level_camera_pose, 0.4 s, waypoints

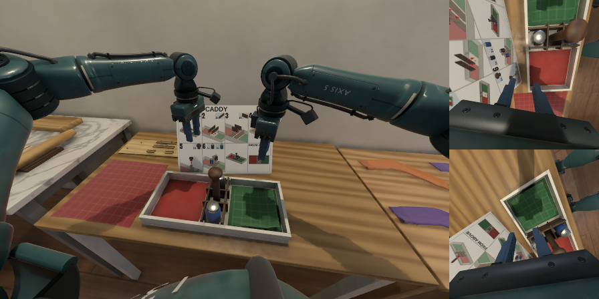R 114 272 344, 0 100 0, -40 0 -92, 35. L -108 274 439, 0 100 0, -40 0 -92, 35. Base. Camera 505, 0 61 79, 100 0 0
R529568336500600500460500408035 L473569360500600500460500408035 B500500500

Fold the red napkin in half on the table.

R528568336 B497567539
